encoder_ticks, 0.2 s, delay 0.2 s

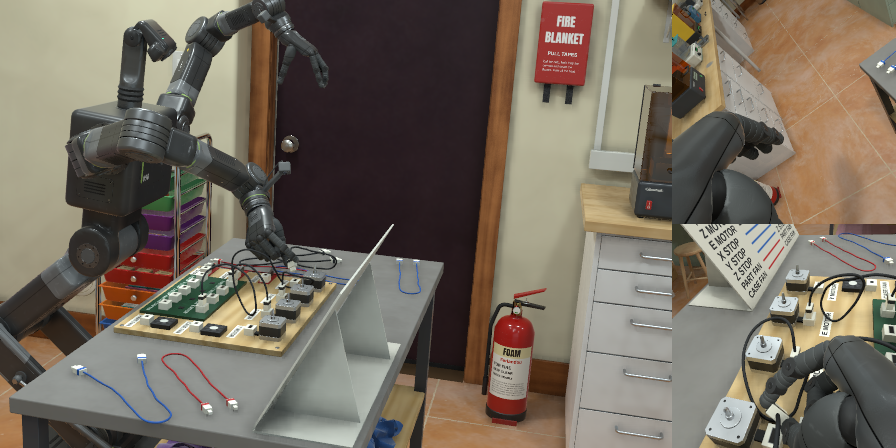R joints 120 43 -128 114 -127 90 0, 552 -308 932, 66 0 -75, -3 -100 -3, 0, tips 3 43 120, 30 54 124, 7 45 63, -10 43 56, -22 42 51. L joints 4 137 39 99 123 -76 35, 406 267 1260, 0 0 -100, -100 0 0, 96, tips 15 12 123, 21 -106 124, 4 -106 125, -13 -107 122, -28 -104 102. Torso joints 230. Base. Camera 1040 -2108 1498, -21 95 -25, 97 22 5
3419,2543,592,3341,599,3074,2047,0,3,43,120,30,54,124,7,45,63,-10,43,56,-22,42,51,2091,3602,2494,3173,3453,1179,2448,96,15,12,123,21,-106,124,4,-106,125,-13,-107,122,-28,-104,102,230,0,0,2048

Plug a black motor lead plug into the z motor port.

3402,2541,588,3331,584,3063,2056,0,15,47,121,17,49,122,7,45,63,-10,43,56,-21,42,51,2092,3602,2494,3172,3453,1178,2448,96,15,12,123,21,-106,124,4,-106,125,-13,-107,122,-28,-104,102,231,0,0,2048
